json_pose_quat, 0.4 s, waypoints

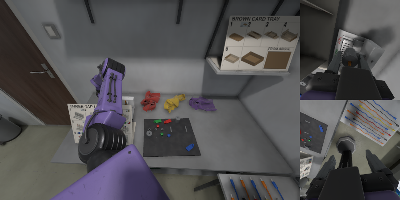R 392 -161 493, 0 0 -100, 0 -100 0, 94. L 178 763 140, 0 0 -100, 51 86 0, 51. Base. Head 53 45. Camera 99 65 783, 42 56 -71, 80 -60 0
{"right": {"position": [0.392, -0.161, 0.493], "rotation": [0.001, -1.000, -0.001, -0.001], "gripper": 0.094}, "left": {"position": [0.178, 0.763, 0.140], "rotation": [0.001, -0.263, -0.965, 0.000], "gripper": 0.051}, "base": [0.000, 0.000, 0.000], "head": [0.928, 0.791]}

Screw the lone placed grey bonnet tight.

{"right": {"position": [0.392, -0.161, 0.492]}, "left": {"rotation": [0.001, 0.168, -0.986, 0.001]}}
